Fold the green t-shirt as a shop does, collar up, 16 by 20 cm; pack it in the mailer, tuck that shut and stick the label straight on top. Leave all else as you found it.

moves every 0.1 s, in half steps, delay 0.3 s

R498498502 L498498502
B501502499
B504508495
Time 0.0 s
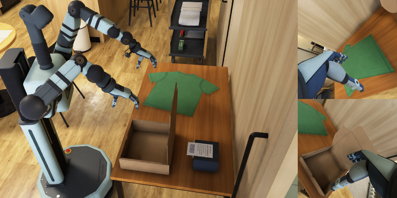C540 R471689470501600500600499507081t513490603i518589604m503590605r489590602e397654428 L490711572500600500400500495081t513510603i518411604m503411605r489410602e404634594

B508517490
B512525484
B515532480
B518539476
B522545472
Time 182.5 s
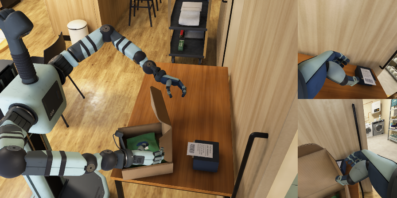C540 R501704423540542581590500456050t512508604i518570605m503571605r489571602e396656373 L528703501519543412402499479050t512492604i517430605m504429605r489429602e439661580

B485505499
L518512492500500502500
R514510492
hold
hold
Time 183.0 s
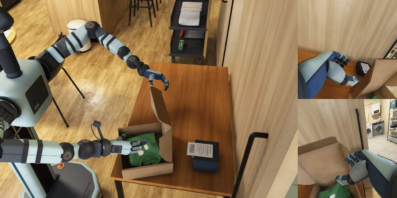C540 R481701434541542581590499456050t512508604i518570605m503571605r489571602e381656382 L508701511519542411402500479050t512492605i517430605m504429605r489429602e423661588

hold
hold
hold
hold
hold
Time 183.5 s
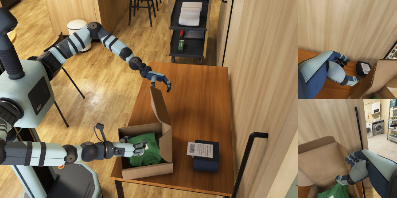C540 R483702432541542581590499456050t512508604i518570605m503571605r489571602e380655381 L510702510519542411402500479050t512492605i517430605m504429605r489429602e423661588

R500494498498504502500t500502500i500499500m500499500r500499500 L484494506502494500500t500499500i500501500m500501500r500501500
R504490496498506502500t500505500i500496500m500496500r500495500 L472492510504490502500t500496500i500505500m500504500r500505500
R508488498498508504500t500509500i500492500m500492500r500492500 L468492513504488502500t500492500i500508500m500508500r500508500
R512488496496510506500t500505500i500495500r500495500 L468494511504486502500t500490500i500505500m500510500r500505500
R514488494496510506500t500504500i500495500r500495500 L468492509504486502500t500496500i500505500m500505500r500505500
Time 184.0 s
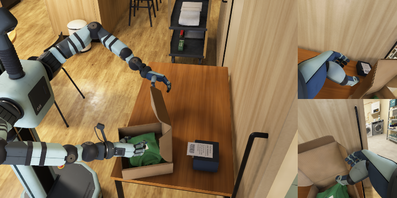C540 R485703432541543580589500455050t512508604i518570605m503570605r489571602e381655382 L510702510520543412403499477050t512492605i517430605m504429605r489429602e422661589

R514488494496510506500t500504500i500496500m500496500r500496500 L468490507506484502500t500496500i500504500m500504500r500504500
R514488494496510506500i500496500 L468488505506484504500t500499500i500501500m499500500
R514486496494512506500t500499500i500499500m500500501 L470488503506482504500t501493499i500503500m500502500
R514488496494512506500t501504500i500497500m500499500 L474488500506482504500t500498500i500501500m500501500
R516486494496512506500t500501500i500499500 L478486498508482504500t500496499i500503500
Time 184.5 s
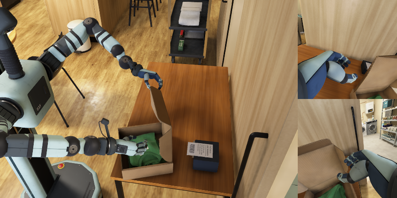C540 R488700430545547575585503447034t512516604i518562605m503562605r489562602e382651385 L502701513531547417407499464033t513484605i517438605m504439605r489438602e418657592

R520486492496512506500i500498500 L482484494508478504500t500501500i500501500
R520486492494512508500t500501500i500501500 L484482488508476504500t500501500
R518484492494514508500 L484482482508476504500i500499500
R518482494494514506500 L486480478508476504500
R520486494494512506500 L488478476508476504500
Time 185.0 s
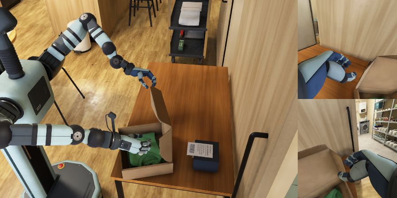C540 R494697428550553568578506438028t513519604i518559605m503560605r489560602e386646391 L496698514543554427415498448026t513479604i517441605m503440605r490440602e416648587

R520488494496512508500 L490480474508474506500
R520492496496514508500 L494488474508476506500
R518494500496512506500 L498492478508478504500
R516502508496506504500 L502502484
R516508512 L508510486502496500500
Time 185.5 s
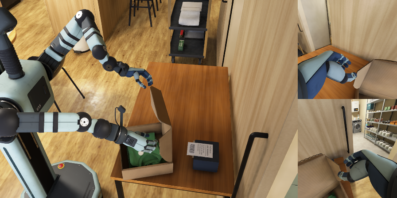C540 R500693426554560559570508429028t513519604i518560605m503560605r489560602e390641399 L493694508556561443429499429028t513480604i517440605m503440605r490440602e419635566

R516514514 L514518490
R516518514 L518520490
R514518514 L518518490
R512516514 L514516490
R512512512 L510514490
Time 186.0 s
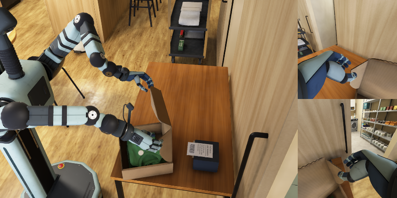C540 R505695427555563555565508425028t513519604i518560605m503560605r489560602e396642405 L495695504560564452437501422028t513480604i517440605m503440605r490440602e421634553

R510512512 L510512490
R510512510 L510512492
R508510508 L508510494
R504506506 L504506496
hold
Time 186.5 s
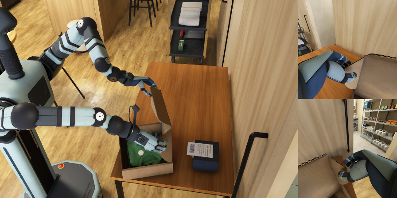C540 R509700431555563555565508425028t513519604i518560605m503560605r489560602e401645408 L500700500560564452437501422028t513480604i517440605m503440605r490440602e425638549

hold
hold
hold
R498500502t500501500i500498500m500499500r500498500 Lt500499500i500501500m500501500r500501500
R498500504500502500500t500505500i500494500m500495500r500495500 L498498504t500496500i500505500m500505500r500505500
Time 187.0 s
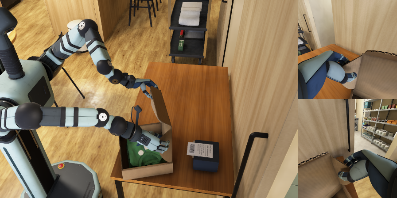C540 R511702432555563555566508425028t513519604i518560605m503560605r489560602e402646409 L502702499560564452437501422028t513480604i517440605m503440605r490440602e426639547

Rr500495500
R498498504t500504500i500494500m500495500r500495500 L498498506t500496500i500505500m500505500r500505500
R498500504t500504500i500494500m500495500r500495500 L498500504t500497500i500505500m500505500r500505500
R498500504i500494500m500495500r500495500 L498500502t500497500i500505500m500505500r500505500
Rt500504500i500494500m500495500r500495500 L498500502t500497500i500505500m500505500r500505500
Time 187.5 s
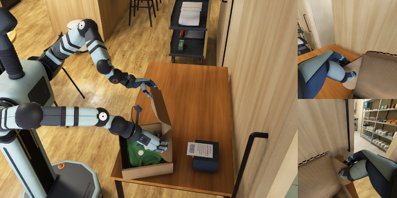C540 R511702432555563554565508424019t513523604i518555606m504556605r489556602e403646409 L502701500560564452437501422020t513477604i517444605m503445605r490444602e426639548

Rt500504500i500494500m500495500r500495500 Lt500497500i500505500m500505500r500505500
Rt500504500i500494500m500495500r500495500 Lt500496500i500505500m500505500r500505500
Rt500504500m500495500r500494500 Li500505500m500505500r500505500
Rt500504500i500499499m500495500r500495500 Lt500496500i500506500m500505500r500505500
Rt500505500i500500499m500496500 Lt499496500m500502500r500504500
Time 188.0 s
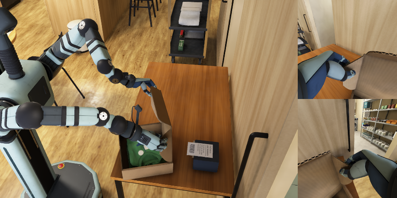C540 R511702433555563554565508424006t513529604i518547606m504548605r489548602e403646410 L502702500560564452437501422009t513473604i517452605m503452605r489451602e426639548

Rt500503499i499495499m500500499r500495500 Lt499496500m500500499
Rt501509497i499493498m500499499r500495500 Lt500498499i500503499m500502499r500503500
Rt501514494i499491496m500498498r501497499 Lt501493498i500506498m500503499r500502499
Rt501516493i499491496m500497498r501496498 Lt502488495i499509496m500505498r501503499
Rt501517494i499491497m500496499 Lt502486494
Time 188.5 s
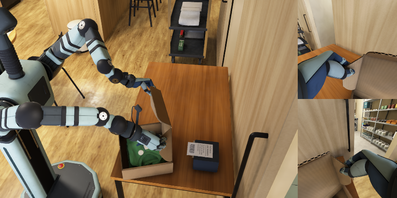C540 R511702433555563554565508424001t513530605i518543606m503544605r489542603e403646410 L502702500560564452437501422001t513469605i518456606m503456605r489457603e426639548

Rt501516494m500497499r500498499 Lt501485494i499509496m500504498
Rm500498500 Lt501486495r500502499
Rr501497499
R496498502 Li499508497
hold
R496498502
hold
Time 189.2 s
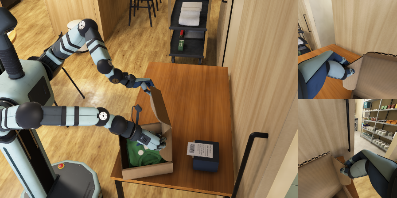C540 R511702433555563554565508424000t513531605i517542605m503542605r489541603e403646410 L502702500560564452437501422000t513469604i518458605m503458605r489458602e426639548

hold
R496498502502502500500 L498498500498498500500
R494498502502504500500
R492498502502506500500 L498498500496498500500
R492498504502506500500 L498498500496496500500
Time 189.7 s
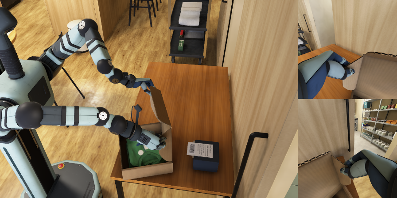C540 R511702433555563554565509424000t513531604i517542605m503542605r489541603e403646410 L502702500560564452437501422000t513469604i518458605m503458605r489458602e426639548

R492498506502506500500 L498498500496496502500
R490498506502508500500 L498498500498496502500
R490498508504508502500 L500500502496496502500
R490500508504508502500 L500500500496496502500
R490500508504510500500 L500500500496496502500
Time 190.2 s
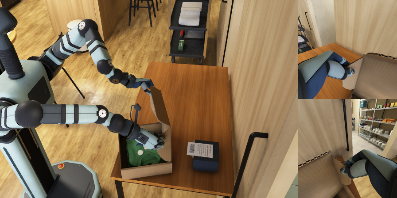C540 R510702433558562552560510421000t513531604i517542605m503542605r490541603e403645410 L502702500561563452439498421000t513469604i518458605m503458605r489458602e426639548

R490500508504510500500 L500500500496496502500
R490500508504510502500 L500500500494494502500
R490500510504510502500 L500500500494494502500
R490500512504510500500 L502500500494496500500
R490500512504512500500 L502500500494496500500
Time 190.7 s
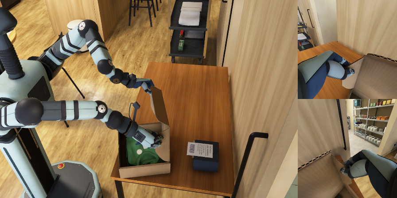C540 R508702435563561549552513416000t513531604i517542606m503542605r490541603e403644412 L502702500561563452443494418000t513469604i518458605m503458605r489458602e426640547

R490500512506512500500 L502500500494494502500
R490500512506510500500 L502500500494494502500t503485494
R488500512506510500500 L500500498494494502500
R488500514506512500500m501497498r500497498 L500500498492494500500
R490500514506512500500 L502500498492494500500
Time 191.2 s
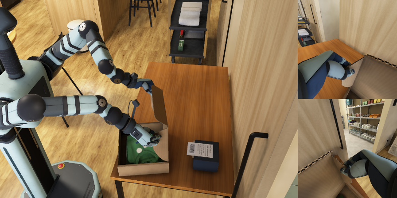C540 R506702436568559544543517411000t513531604i517543606m503543605r490541603e403643415 L503702500563561452447489416000t512469604i518458605m503458605r489458602e427640546

R490498514506512500500 L502500498494494500500
R490498514506512500500 L502500496494496500500
R492500514506510500500 L502500496492496500500
R492500516506510500500 L502500496492494500500
R492500516508510498500 L502500496492494500500
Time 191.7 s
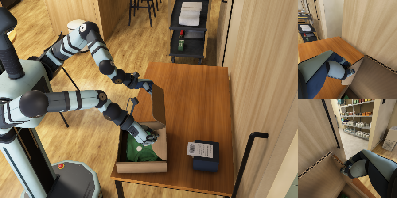C540 R503702438572558537532520407000t513531604i517543606m504543605r489542603e404642419 L504702500565559452452484414000t513469604i518458605m503458605r489458602e427641545

R492500516508510498500 L502500496492496500500
R492500516506510498500i500491497m500495498 L500500494492496500500
R492498516506508498500 L500500494492496500500
R494498516508508498500 L502500494494498500500
R494500516508508498500 L502500494494498500500
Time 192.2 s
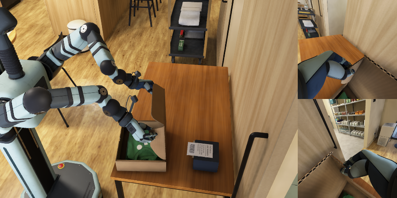C540 R502702441577556531521524405000t513531604i517543606m504544605r488543603e406642423 L505702500567557452457478413000t513469604i518458605m503457605r489457602e428642545

R494500516508506498500 L502500492492498500500t502485495m501506498
R494498516508506498500 L500500492492498500500
R496498516508506498500 L500500492492498498500
R496498516506504498500 L500500490492498498500
R496498514506504498500
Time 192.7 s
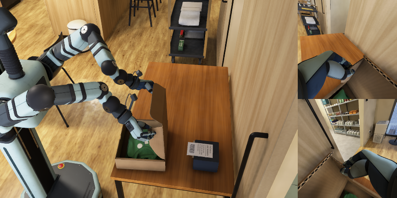C540 R500702442580554525513526404000t512531604i518543606m504544605r488543603e407642427 L506702500569555453460474412000t513470604i518458605m503456605r489457602e428643544

R498498514508502498500i499492497r502494497 L498500490494500500500
R498498514508500496500 L498500490492500500500
hold
R498498512504498498500 L498498490
hold
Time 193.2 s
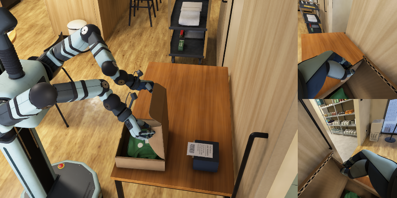C540 R500702443582553521506528404001t512531604i518543606m504545605r489544603e408643430 L507702500571553454463472411000t513470604i518458605m503456606r489456603e429644543

Li499507497m501508496r501504498
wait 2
R500500510 L496500490
Re506502492 Le508504502
Re508498492 Le510500500
Re508494494 Le510496498
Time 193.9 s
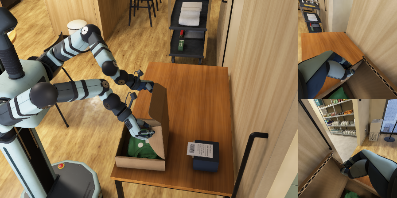C540 R500702444582553520505528404001t512531604i517543606m504545605r489544603e408643431 L507702500571553453463471412001t512470604i517458605m503455606r490456603e429644543

Re508492496 Le510494498
R498500510e510488496 Le510490498
Re512488496 Le512488496
Re512486498 L496502490e512486496
Rt502515495m500493497r501494497e512486498 Le514486494
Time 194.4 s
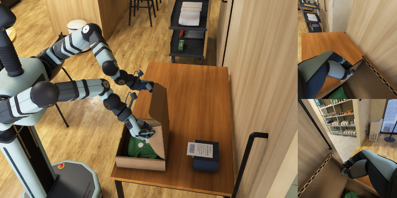C540 R500702444582553520505528404001t512531604i517543606m504545605r489544603e410641431 L507702499571553453464471411001t512470604i517457605m503455606r490456603e430642543

Re514486498 Le514486494
Re514486498 Le514486494
Re512486500 L494500490t504485495i500507498e512486494
Re512486500 Le512488494
Re512486500 Le512488494
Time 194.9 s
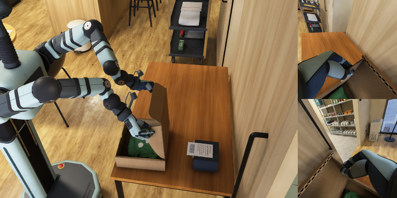C540 R500702444583553520506528404001t512530604i517543606m504545605r489544603e413636431 L507702500571553454463471411001t512469604i517457606m503455606r490456603e433637542

Re512488500 Le510488494
Re510490500 L496500492496504500500e510490494
Re508490500 Le508490494
Re508492500 Le508492494
R498500508e506494498 L494498490e506496496
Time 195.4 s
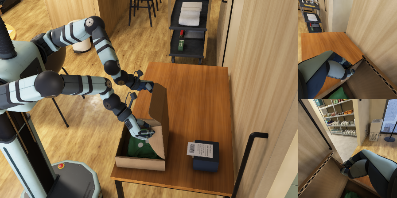C540 R500702444583553520506528404001t512530604i517543606m504545605r489544603e416631432 L507702499571553453463471412001t513469604i518457606m503455606r490456603e436632540

R498498508e504496498 Le504498496
Re504498498 Le504500498
hold
Rt503516495
hold
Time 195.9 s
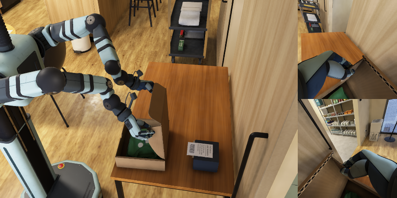C540 R500703444582553521506528404001t512530604i517543606m504545605r489544603e418629432 L507702499571553453463471412001t513469604i518457606m503455606r490456603e437629539

Li498508497m501510496r500504498
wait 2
R502498510 L498498490 B499500500
R506498508 L502498490i500507498m501510495 B497500500
R512498508 L508500490 B494500500
R516498506 L514500488 B491500500
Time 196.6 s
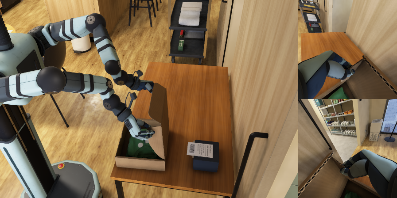C540 R500703444583553521506528404001t513531605i517543606m504545605r489544603e418628432 L507702500571553453463471412001t513470604i517457606m503455606r489456602e437629538

R520498506 L516500486 B488500500
R524498506 L520500486 B486500500
R524498506 L522500486 B486500500
R524498504 L520500486 B488500500
R522500504 L518500488 B489500500
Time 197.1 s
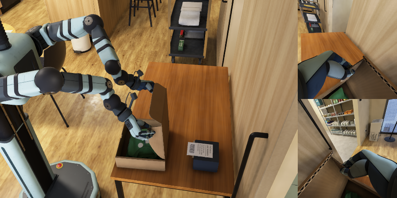C540 R500703444583553520506528404001t513531605i517543606m504545605r489544603e415630434 L508702499571552453463471412001t513470604i517458605m502455606r489456602e434630538

R520500506 L516500488 B491500500
R512498508 L510500488496502500500 B493500500
R506498508
Lr501502499
hold
